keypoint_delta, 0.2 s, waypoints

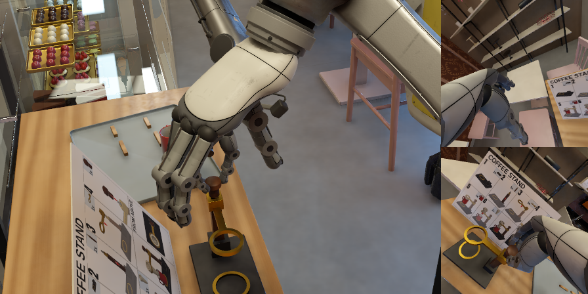R -60 704 884, 1 100 0, -93 0 -36, 21, tips 15 32 134, 26 69 135, 7 69 135, -11 43 65. L -25 393 498, 0 100 0, 83 0 56, 104, tips 9 10 133, 25 -112 135, 7 -113 135, -11 -113 131. Base. Camera 899, -4 58 81, 100 7 0

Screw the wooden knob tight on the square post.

R501501498486500484510500519t501515496i498491498m500494498r500501498 L500501499500499500500499500 B500500500
